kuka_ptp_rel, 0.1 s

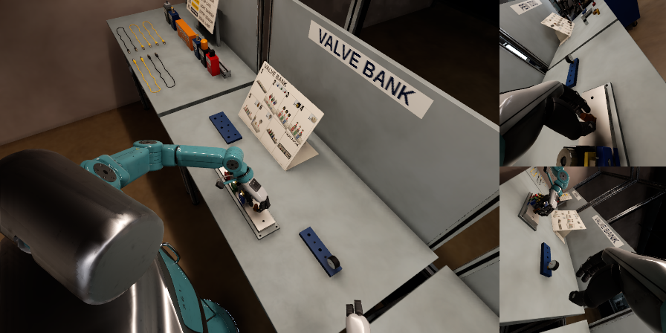R joints 7 28 8 111 71 -63 -60, 481 -260 172, 50 19 -85, 45 78 44, 30, tips 15 24 125, 24 69 125, 6 69 125. L joints 36 45 -46 94 72 -58 -33, 459 210 60, -1 1 -100, -48 87 2, 18, tips 17 -30 124, 24 -63 125, 6 -63 125. Torso joints 409. Base. Camera 182 -229 977, 30 53 -79, 87 -49 0

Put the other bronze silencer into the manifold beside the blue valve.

R: PTP_REL {A1 0.11, A2 0.06, A3 -0.01, A4 0.19, A5 -0.08, A6 -0.10, A7 0.28}
R: GRIP(30.0)
L: PTP_REL {A1 -4.69, A2 -2.41, A3 4.16, A4 4.36, A5 -12.62, A6 -2.45, A7 15.08}
L: GRIP(9.5)
L: SET_middle({middle_x 0.0, middle_y -1.4, middle_z 0.2})
SET_torso({t1 -1.2})
